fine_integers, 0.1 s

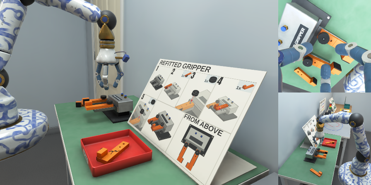R 462 -107 1005, 0 0 -100, -100 -1 0, 40, tips 0 -30 146, 23 15 146, -22 15 146. Base. Camera 211 -821 1165, 47 85 -24, 88 -48 2
46234,-10663,100507,-22311,22082,20,3986,0,-3006,14630,2297,1471,14615,-2180,1497,14584,0,0,0

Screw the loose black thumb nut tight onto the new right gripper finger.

45452,-10635,103624,-24763,19325,88,5851,0,-3792,14627,3226,1887,14645,-3244,1906,14609,-8,0,0
